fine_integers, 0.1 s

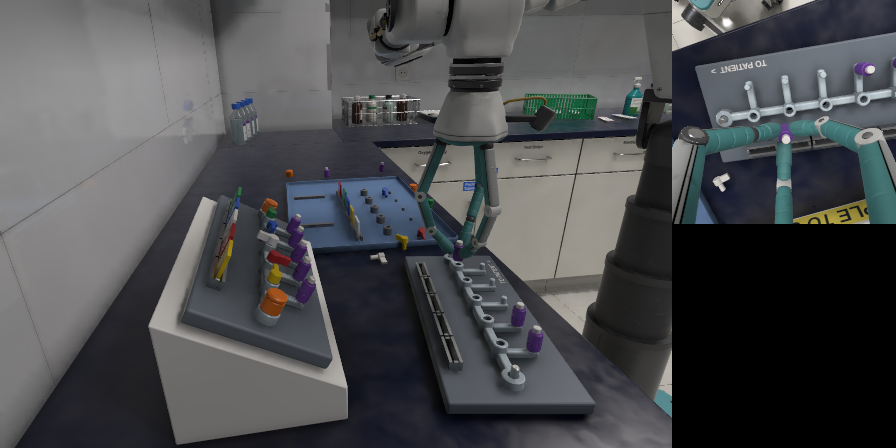R 521 -80 83, -1 0 -100, 97 24 -1, 8, tips 0 -9 198, 10 6 199, -9 5 198. Base. Camera 947 233 326, -53 -75 -38, -81 58 -2
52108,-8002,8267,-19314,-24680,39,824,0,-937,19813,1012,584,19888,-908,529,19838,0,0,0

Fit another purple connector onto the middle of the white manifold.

51505,-1952,8012,-14878,-27576,-100,0,0,220,19407,-890,-412,19084,988,-472,19035,1,13,-2
